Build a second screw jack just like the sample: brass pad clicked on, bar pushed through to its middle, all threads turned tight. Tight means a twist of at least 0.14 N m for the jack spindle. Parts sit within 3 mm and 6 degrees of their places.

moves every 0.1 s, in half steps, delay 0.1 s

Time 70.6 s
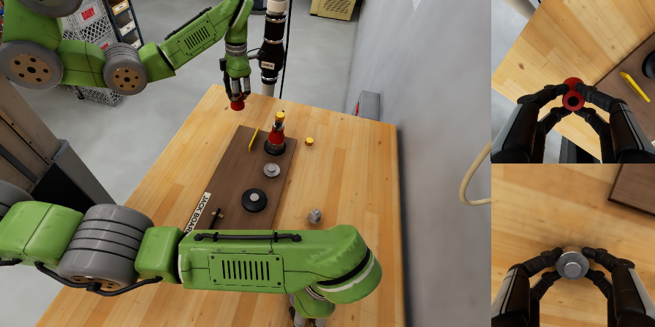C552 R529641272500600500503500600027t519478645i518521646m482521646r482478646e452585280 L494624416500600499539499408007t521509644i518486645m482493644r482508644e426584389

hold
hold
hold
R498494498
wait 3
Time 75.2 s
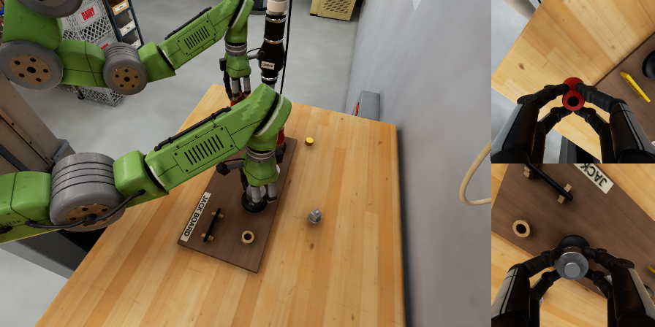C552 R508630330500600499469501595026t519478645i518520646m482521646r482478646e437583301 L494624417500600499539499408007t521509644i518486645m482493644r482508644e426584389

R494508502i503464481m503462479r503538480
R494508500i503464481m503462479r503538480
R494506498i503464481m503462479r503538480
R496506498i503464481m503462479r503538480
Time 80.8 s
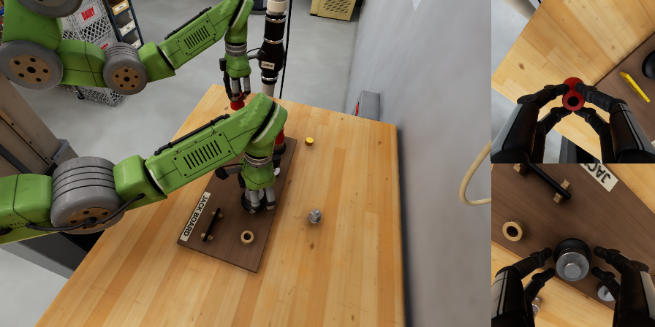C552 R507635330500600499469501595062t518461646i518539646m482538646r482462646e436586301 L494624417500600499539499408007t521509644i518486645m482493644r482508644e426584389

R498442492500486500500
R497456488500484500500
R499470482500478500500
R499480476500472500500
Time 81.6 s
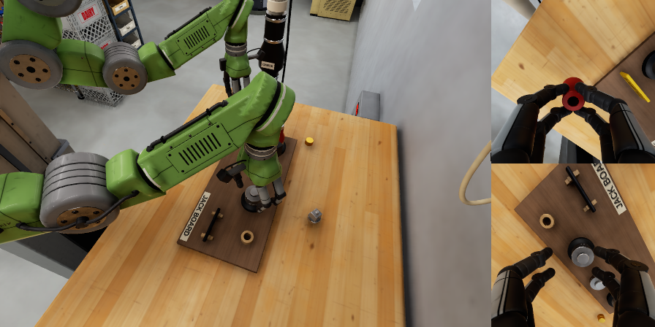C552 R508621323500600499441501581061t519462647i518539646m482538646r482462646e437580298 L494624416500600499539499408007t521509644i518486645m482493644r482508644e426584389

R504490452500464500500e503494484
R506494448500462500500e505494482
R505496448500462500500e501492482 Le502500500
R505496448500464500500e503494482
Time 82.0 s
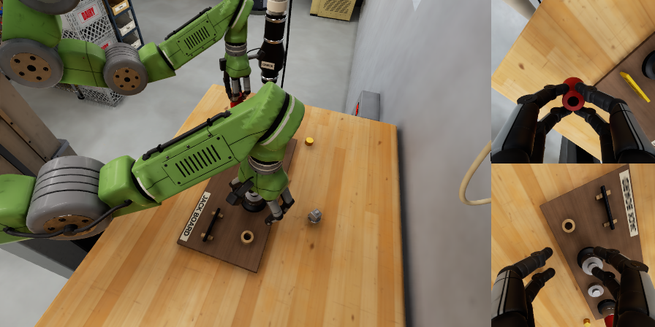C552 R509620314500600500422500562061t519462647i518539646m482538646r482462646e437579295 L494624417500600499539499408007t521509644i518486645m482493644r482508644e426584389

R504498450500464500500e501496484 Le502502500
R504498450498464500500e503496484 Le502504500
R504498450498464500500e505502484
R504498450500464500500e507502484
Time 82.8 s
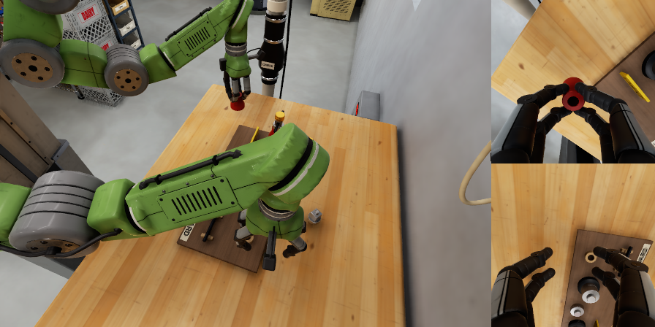C552 R513619294500600500401500514061t519462647i518539646m482538646r482462646e438578288 L494624416500600499539499408007t521509644i518486645m482493644r482508644e426585389

R506502462498474500500
R506502464498476498500
R504502468500478498500e509502488
R501502472500482500500e506498490
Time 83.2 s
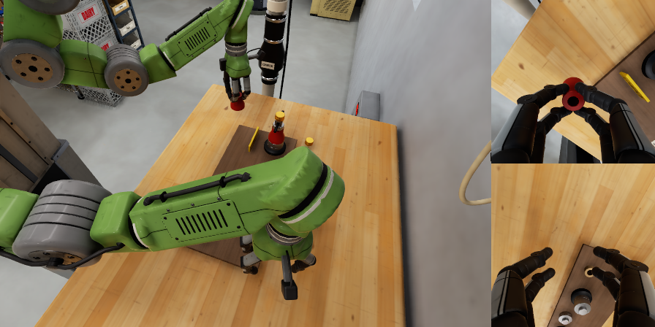C552 R515620286500600499400500494061t519462647i518539646m482538646r482462646e440579285 L494624416500600499539499408007t521509644i518486645m482493644r482508644e426585389

R501500484500490500500e506496494
R498500494e504500498
Re502500500
hold
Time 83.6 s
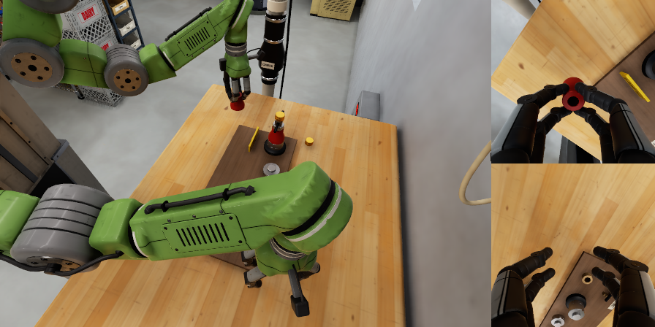C552 R515621282500600500401500485061t519462647i518539646m482538646r482462646e441579284 L494624416500600499539499408007t521509644i518486645m482493644r482508644e426585389

L498496496
L497496482
L498494466
L498494454
L501494448
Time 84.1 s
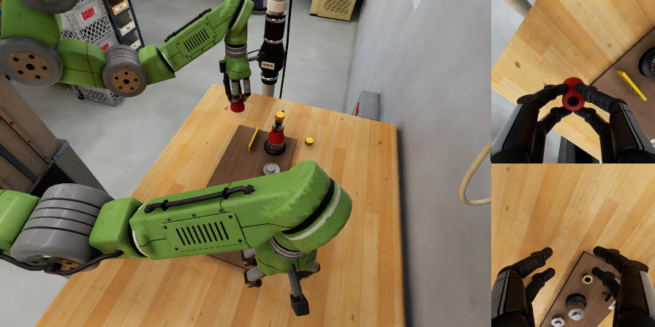C552 R515621282500600500401500486061t519462647i518539646m482538646r482462646e440579284 L495624413500600500539499408007t521509644i518486645m482493644r482508644e425585388

L501494442
L501492438500500500500
L499494434
L499496432
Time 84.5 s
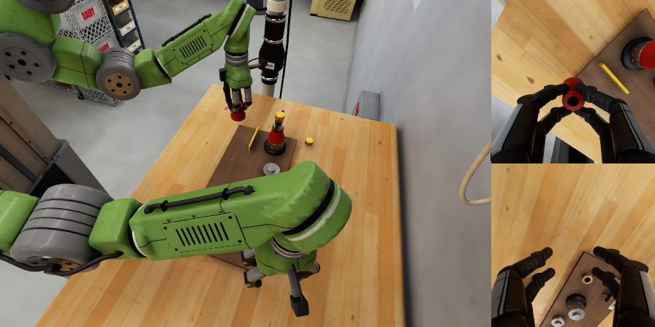C552 R515621282500600500401500486061t519462647i518539646m482538646r482462646e440579284 L495623403500600500539500408007t521509644i518486645m482493644r482508644e424585385

L499498428
L502496426
L502496424
L502496422
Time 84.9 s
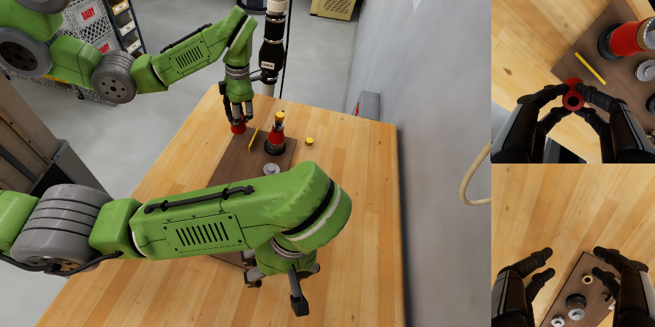C552 R515621282500600500401500486061t519462647i518539646m482538646r482462646e440579284 L496623386500600500539500408007t521509644i518486645m482493644r482508644e423586383

L498490422
L496484422
L496482424
L498482424
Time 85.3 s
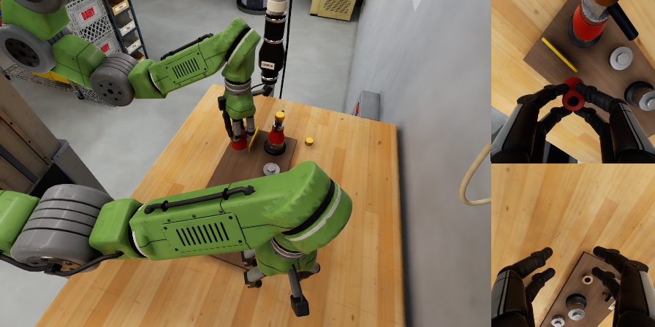C552 R515621282500600500401500486061t519462647i518539646m482538646r482462646e440579284 L496622370500600500539500408007t521509644i518486645m482493644r482508644e424586381

L502484426
L507488428
L513490433
L517490435
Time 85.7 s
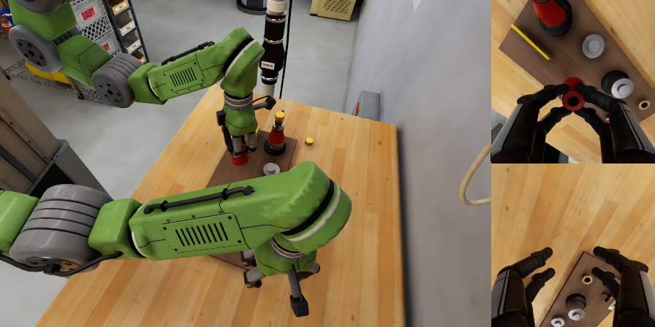C552 R515621282500600500401500486061t519462647i518539646m482538646r482462646e440579284 L497619354500600500539500408007t521509644i518486645m482493644r482508644e429584377

Re502502500 L519490441e533488474
L521492445e535488474
L520492449e535490474
Re504502500 L520494453e531486475
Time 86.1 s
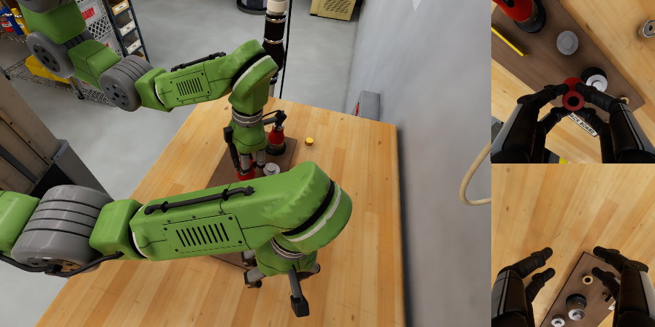C552 R515621282500600500401500486061t519462647i518539646m482538646r482462646e440579284 L501618342500600500539501408007t521509644i518486645m482493644r482508644e436582371

Re504504500 L520492459e527484477
Re504504500 L518492469e523486481
L509494482e515492489
Re504502500 Le504496496
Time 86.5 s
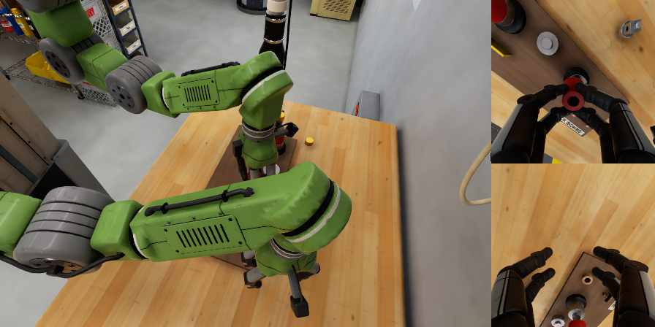C552 R515621282500600500401500486061t519462647i518539646m482538646r482462646e441580284 L506618332499600500539501408007t521509644i518486645m482493644r482508644e441579366

hold
hold
hold
hold
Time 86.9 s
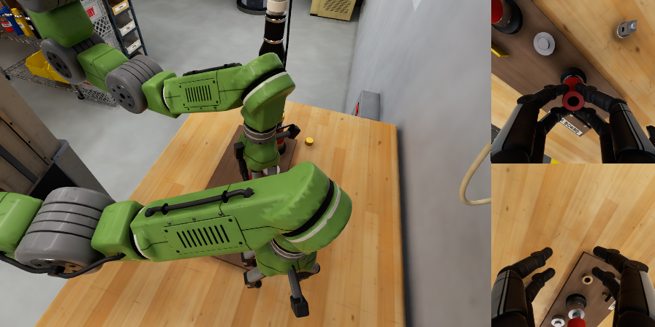C552 R515621282500600500401500486061t519462647i518539646m482538646r482462646e441580284 L506617331500600500539500408007t521509644i518486645m482493644r482508644e442579366

L498498504
hold
hold
L498496502
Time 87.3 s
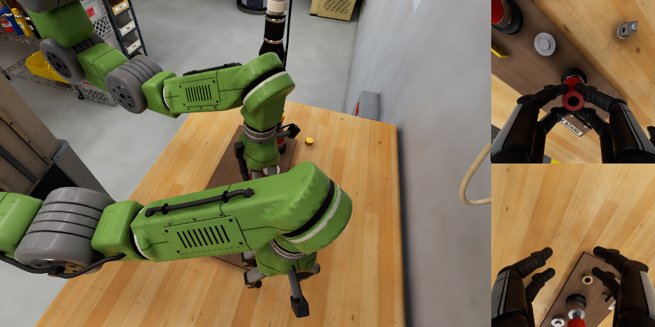C552 R515621282500600500401500486061t519462647i518539646m482538646r482462646e441580284 L506618331500600500539500408007t521509644i518486645m482493644r482508644e441579366

L498502500
L496508500
L496510498
L496510498
L498508500
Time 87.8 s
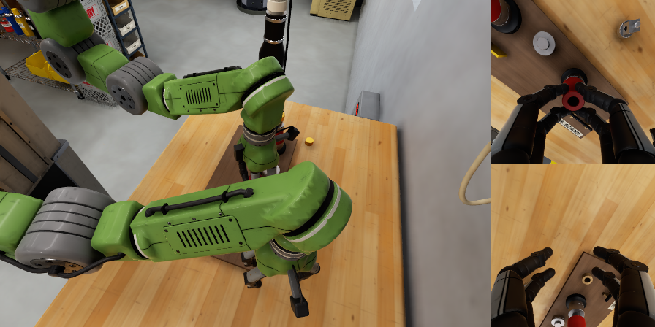C552 R515621282500600500401500486061t519462647i518539646m482538646r482462646e441580284 L506619331500600500539500408007t521509644i518486645m482493644r482508644e441580366

L498508502
L498506502
L496506502
L498504502
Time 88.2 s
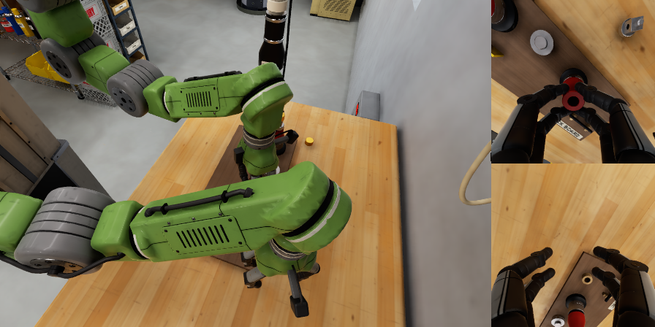C552 R515621282500600500401500486061t519462647i518539646m482538646r482462646e441580284 L506622331500600500539500408007t522509644i518486645m482493644r482508644e441582366

hold
hold
hold
L496498502
L498500502
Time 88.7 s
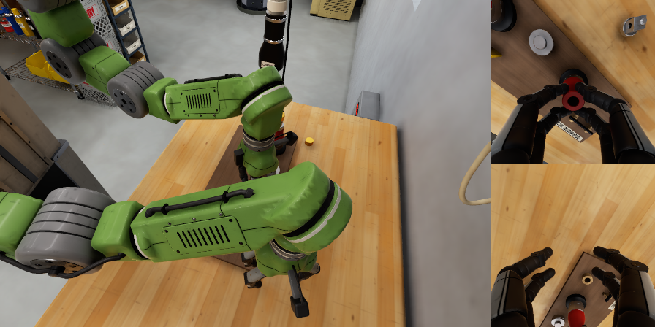C552 R515621282500600500401500486061t519462647i518539646m482538646r482462646e441580284 L506623331500600500539500408007t522509644i518486645m482493644r482508644e441582366

L498504500
L498506500
hold
hold
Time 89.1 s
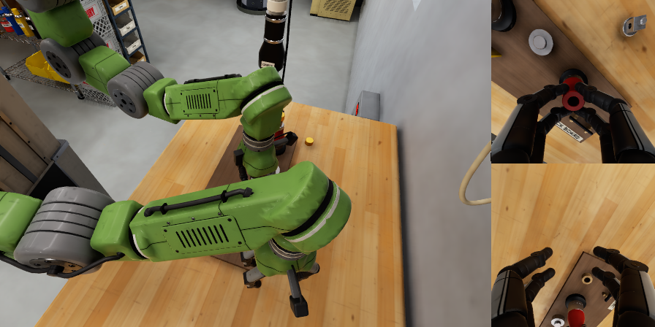C552 R515621282500600500401500486061t519462647i518539646m482538646r482462646e441580284 L506623331500600500539500408007t522509644i518486645m482493644r482508644e441583366

Lt497479488
L498502502t497488493i500524488m500518489r500481489
Lt498506500i500502498m500495499r500503499
Lt498519502i500485501m500479502r500520502
Lt498521502i500482502m500475503r500524503
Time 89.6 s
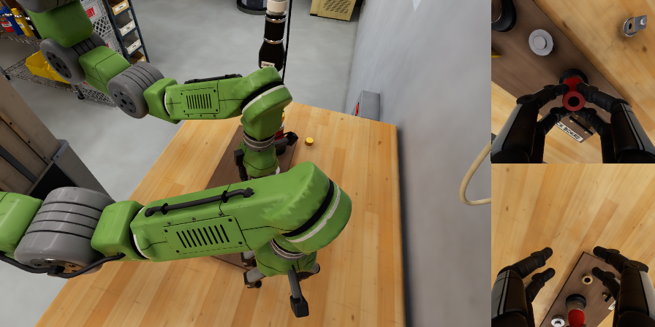C552 R515621282500600500401500486061t519462647i518539646m482538646r482462646e441580284 L506623331500600500539500408011t521513644i518486645m482491643r482510644e441583366

Lt497519502i500481502m500476503r500524503
Lt498507500i500492501m500490501r500510501
Lt499500500i500498500m500498500r500502500
Li500502500m500502500r500498500
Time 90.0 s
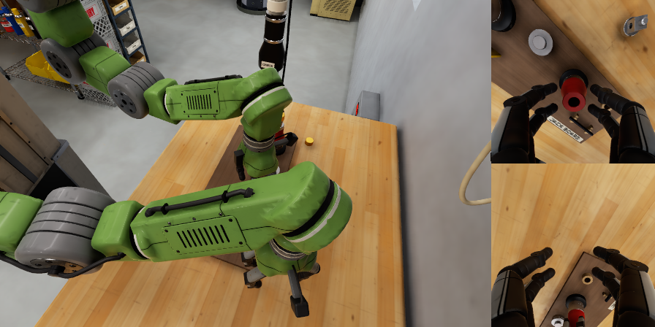C552 R515621282500600500401500486061t519462647i518539646m482538646r482462646e441580284 L506623331500600500539500408049t518533646i518468647m482468647r482533647e441583366

hold
Rt500497500i500502501m500503501r500497501 L498496502i500501500
R498498500502506500500t500493500i500507501m500507501r500493501 L498480502500496500500
R498498500504512502500i500506500m500507500r500493500 L498464502500494500500
R498496502506516502500 L498460502500494500500
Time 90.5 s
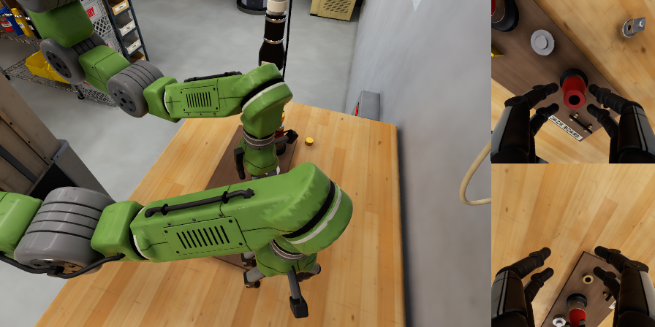C552 R515621282500600501401500488069t519457647i518542647m482542647r482458647e441580283 L506620331500600500540500408046t518531647i518469647m482469647r482531647e441582366

R496496502506518502500 L498464502502492500500
R496496500506520502500i500501500 L500478502502488500500
R496496500508522504500 L500490500500486500500
R498496500508522504500 L500498500500484500500
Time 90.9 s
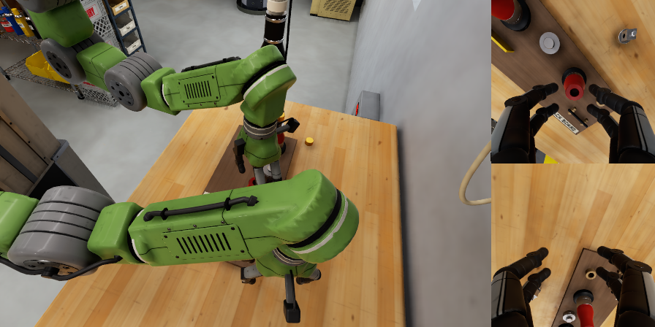C552 R515620282498600505400498502074t519455647i518545647m482545646r482454646e441578283 L506615331500600501547500412046t518531647i518469647m482469647r482531647e442577366

R498496502508522504500 L502500500500484500500
R496498502508524504500 L502500500500482500500
R496496502508524504500 L502500500500482500500
R494498502510526504500 L502498500500480500500
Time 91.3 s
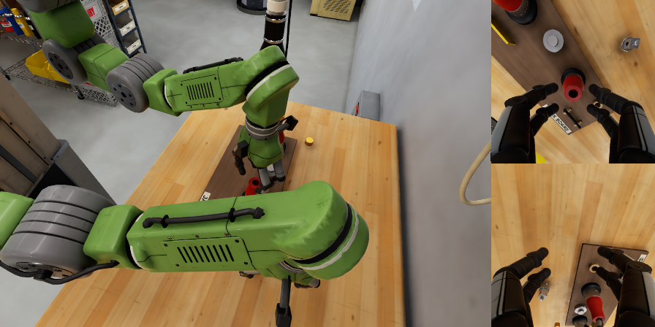C552 R515620282496599512402494519074t519455647i518545647m482545646r482454646e442575281 L507615331500600500557501418046t518531647i518469647m482469647r482531647e443578365

R496496502510526504500 L504498498500480500500
R494498504510526504500 L506498498500480500500
R496496502510528504500 L506498498500478500500
R496498504510530504500 L506500498500478498500
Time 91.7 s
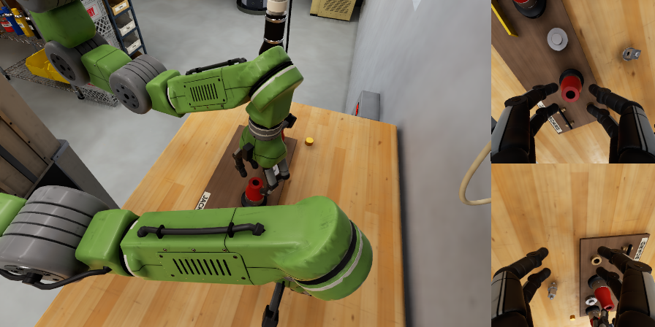C552 R514619282496598519408489537074t519455647i518545647m482545646r482454646e441573280 L509615331499600501569501428046t518531647i518469647m482469647r482531647e444578365

R496498504510530504500 L508500498500478498500
R494498504510530504500 L508500498500478500500
R492498504512530507500 L510498496498476500500
R494498506512532507500 L510500496500476500500
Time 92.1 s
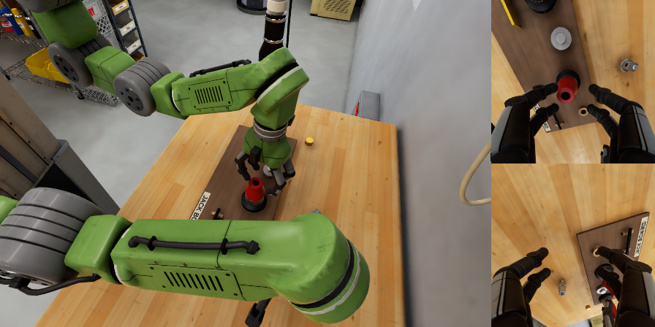C552 R514619283497596527419482555074t519455647i518545647m482545646r482454646e440572278 L511615330500600501580501440046t518531647i518469647m482469647r482531647e446579364

R494498506512532507500 L512498497500476500500
R494498506512532507500 L512500497500474500500
R494498506512534505500e488510495 L512500497500474498500
R494500506510534504500 L512500497500474498500
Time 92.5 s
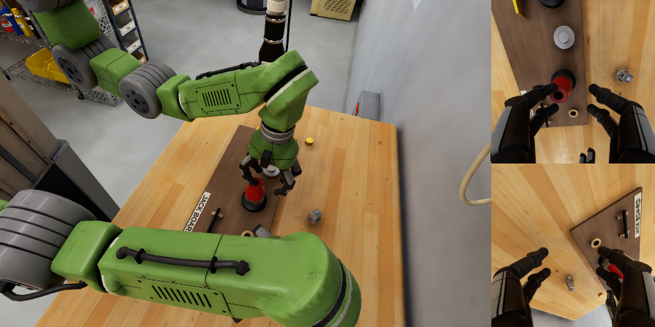C552 R513619284500593536435473571074t519455647i518545647m482545646r482454646e437571277 L514615329499600501590501456046t518531647i518469647m482469647r482531647e450579362

R494500504512534507500 L512500495500474500500
R494496506512534507500 L514496497500474500500
R494500508512534507500 L514498497500474498500
R494500508514532511500 L514500497498474498500
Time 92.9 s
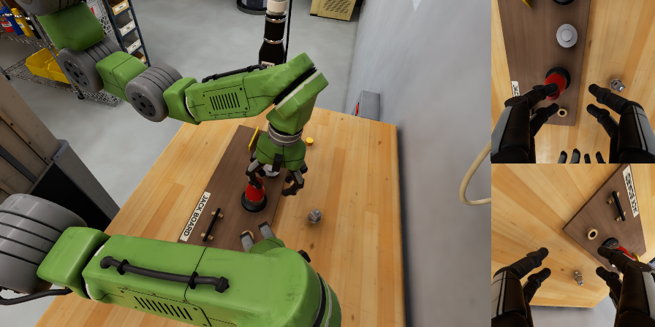C552 R512619285507590542456464583074t519455647i518545647m482545646r482454646e433573277 L517615328499600501597501474046t518531647i518469647m482469647r482531647e453580361

R494500508515528517500e510528492 L512502495498474500500e506468498
R494500508515524523500 L514500495500472500500
R496502508515522527500 L514500495500472498500
R496502510515522529500 L514502497500472498500
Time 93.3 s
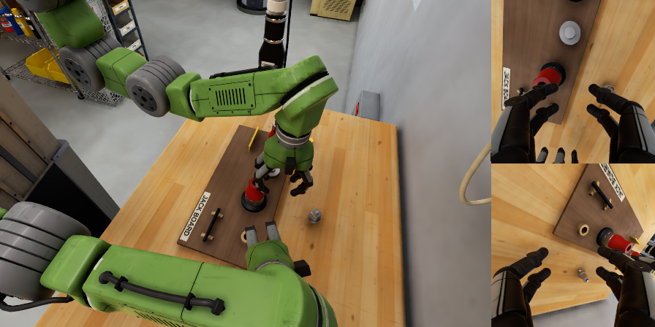C552 R511619287504586551479451585074t519455647i518545647m482545646r482454646e433576276 L520616326499600501600501494046t518531647i518469647m482469647r482531647e455576360

R496500510515522527500 L514502497500472498500
R493500512515522527500 L514502497500472500500
R493500512517522527500e518498491 L512500499498474500500
R493500514517522527500e512508493 L512500499498474498500e510488496
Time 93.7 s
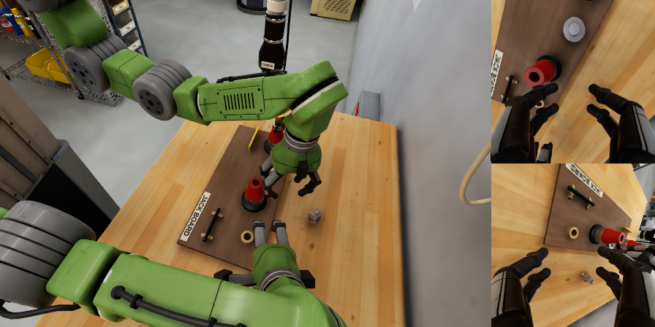C552 R510620289496580560505440580074t519455647i518545647m482545646r482454646e437572274 L524616325499600501599501515046t518531647i518469647m482469647r482531647e458577358

R493502514515522527500e516504491 L512500497500472498500
R495500516515522527500e516500493 L512498495500472498500
R493506516517522529500e512512493 L510504496500474500500e510504496
R493504516517520527500e510510492 L512502497500474500500e516500493
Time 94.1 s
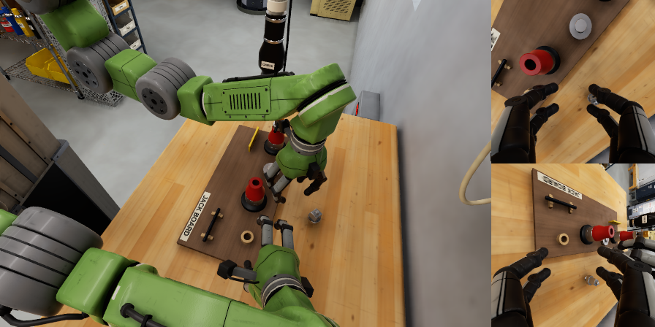C552 R509620292491571570530435570074t519455647i518545647m482545646r482454646e440573272 L527617324500600501594500534046t518531647i518469647m482469647r482531647e460575357

R493506516515520527500 L512502497500474500500
R493504518515522527500 L512504497500474500500
R493504518515522525500 L512504497498474498500
R493506520515520525500 L510506498498474498500
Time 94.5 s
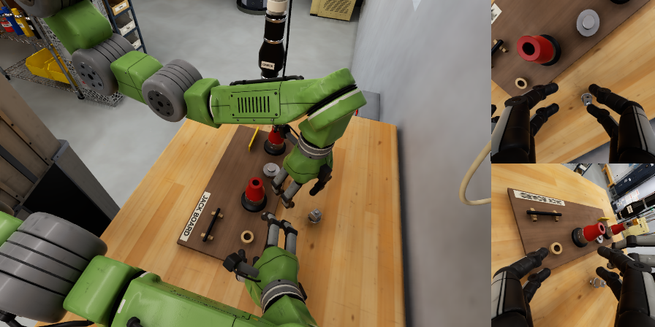C552 R508621295489562578550436558074t519455647i518545647m482545646r482454646e441574271 L530618323499600501587500550046t518531647i518469647m482469647r482531647e463575356

R491506520515520525500 L510504498500474500500
R493506520515520525500 L510504496500474500500
R493506520515520525500 L512504495500476498500
R495504520515520525500 L512506497500476498500
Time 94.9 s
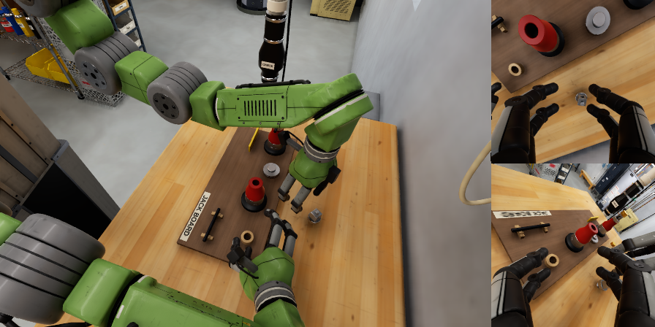C552 R507623299491551585569442542074t519455647i518545647m482545646r482454646e440574271 L533619322499600501576500566046t518531647i518469647m482469647r482531647e466576355

R493506520513520525500 L510506498500476500500
R491506522513518523500 L510504498500476500500
R491504522513518523500 L510502498498478498500
R493506522513518523500 L508504500498478498500
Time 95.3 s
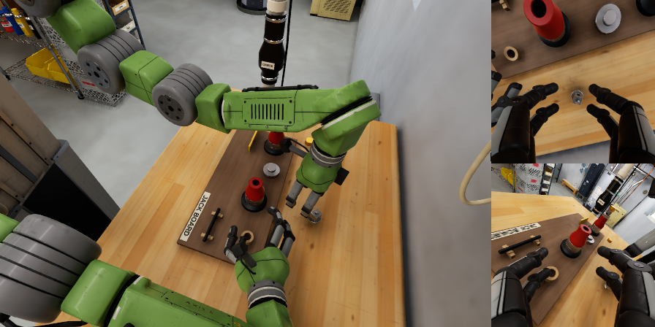C552 R506624304496540592585453524074t519455647i518545647m482545646r482454646e438575271 L536621321499600501561500579046t518531647i518469647m482469647r482531647e469576354

R493506522513518521500 L508506500500478500500
R493506522513518521500 L510506498500478500500
R493504520511516521500 L510506496500480498500
R491504518511516521500 L508506498500480498500
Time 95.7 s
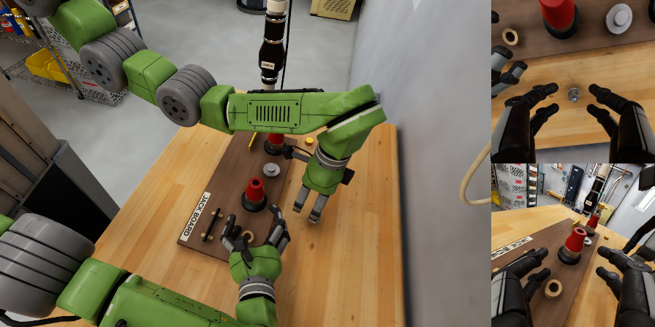C552 R505625308503531595594467508074t519455647i518545647m482545646r482454646e435578272 L538622320500600501548500588046t518531647i518469647m482469647r482531647e471576353

R491504518511516519500 L508506498500482500500
R493506520511514517500 L508504498498482500500
R493506520511514517500 L506504498498482500500
R493504518509514516500 L506504498500484498500
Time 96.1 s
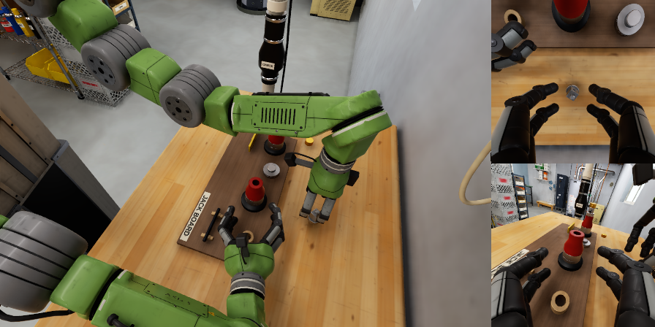C552 R504626312509525596598480496074t519455647i518545647m482545646r482454646e431579274 L541624319499600500535500594046t518531647i518469647m482469647r482531647e472576352

R493504516509512516500 L506504500500484498500
R493504516509512514500 L506502500500486500500
R493504516507512514500 L506502500500486500500
R493502516507510512500 L506502498500486500500
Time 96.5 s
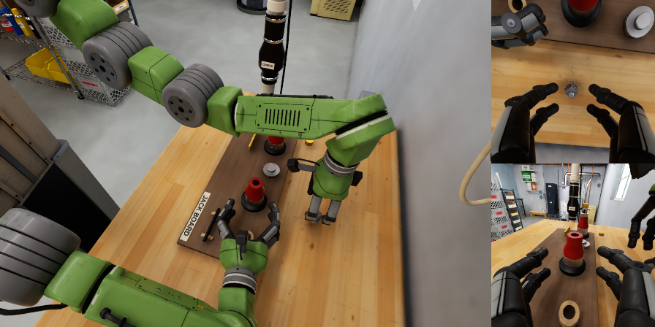C552 R503627315516520597599492486074t519455647i518545647m482545646r482454646e428580276 L543625319499600501524499597046t518531647i518469647m482469647r482531647e474575352

R493502514508510510500 L504504500500488498500
R496500508504506506500 L502500500
L498500502498498500500
hold
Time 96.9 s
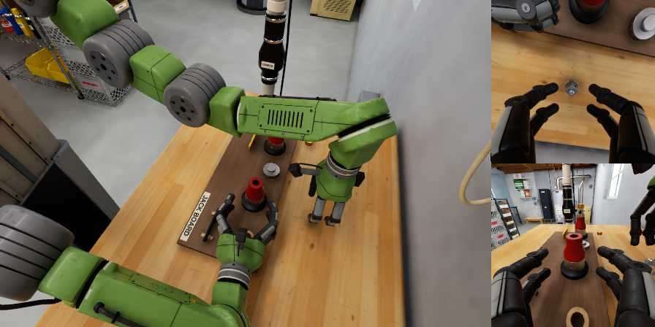C552 R503627317520517596598499480074t519455647i518545647m482545646r482454646e425581277 L544626318500600501518499598046t518531647i518469647m482469647r482531647e475575351

R498500502500500500500
Rt500503500i500497500m500497500r500503500 Lt500497500i500503500m500503500r500497500
R500500508t500505500i500495500m500495500r500505500 L498504502t500495500i500505500m500505500r500495500
R501502514m500495500r500505500e500514504 L496512502t500495500i500505500m500505500r500495500e500500500
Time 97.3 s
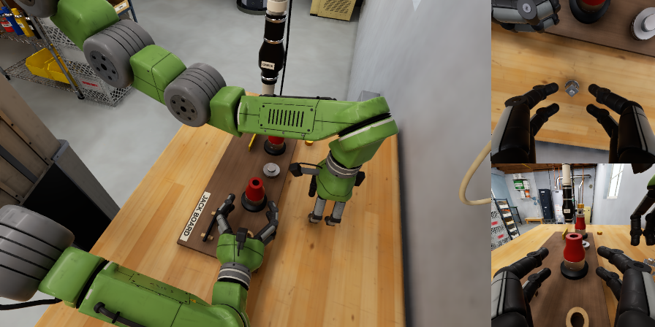C552 R503627317520517596598499480074t519455647i518545647m482545646r482455646e425581277 L544626318500600500517500598045t518530647i518470647m482470647r482530647e475575352

R503504522t500501500i500498500m500498500r500502500e500512504 L498520500t500498500i500501500m500501500r500498500e500506498
R503506530t500508499i500488499m500488499r500512499 L498528500t500493498i500511497m500511497r500489497e502508498
R504506532t500502500i500498500m500498500r500502500 L498532498t500498500i500502500m500502500r500498500
R506504532t500508499i500489499m500489499r500511499 L498534500t500494499i500509498m500509498r500491498
